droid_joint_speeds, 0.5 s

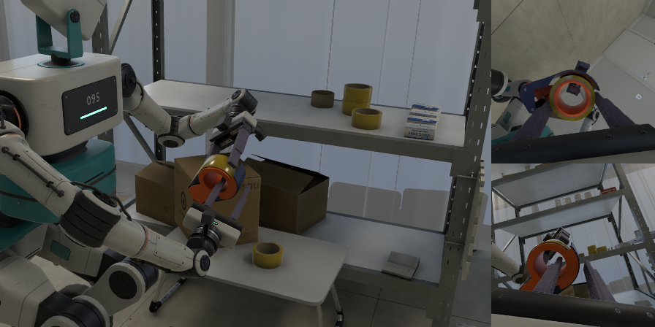R joints 70 12 -120 74 -123 -60 -140, 429 170 650, 0 94 34, 92 13 -36, 51. L joints 8 48 7 116 111 -85 87, 380 182 682, 9 -89 -45, 79 -21 57, 94. Torso joints 35. Camera 897 -1053 1199, -32 88 -35, 94 35 3

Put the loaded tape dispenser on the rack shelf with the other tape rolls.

[-0.01, 0.10, -0.04, 0.03, -0.05, -0.07, 0.01, 0.57, 0.02, 0.06, 0.10, -0.07, 0.07, -0.12, -0.01, 0.34, 0.000]
